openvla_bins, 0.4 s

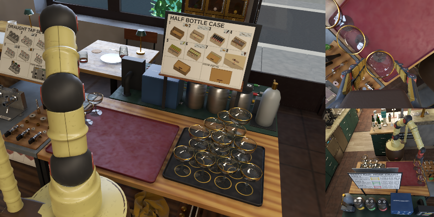R -428 28 1384, -7 84 55, 56 48 -67, 89. Camera 944, 7 -84 -54

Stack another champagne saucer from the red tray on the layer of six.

190 111 99 129 120 122 161
